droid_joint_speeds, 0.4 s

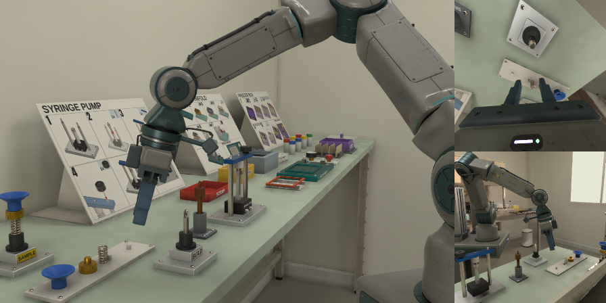R joints 91 44 69 108 -50 48 7, 467 -333 91, 26 -5 -97, 15 99 -1, 37. Torso joints 533. Camera 582 462 318, -32 -94 -15, -95 32 1

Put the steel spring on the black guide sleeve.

[-0.10, 0.35, 0.10, -0.29, -0.04, 0.10, -0.69, 0.69, 0.000]
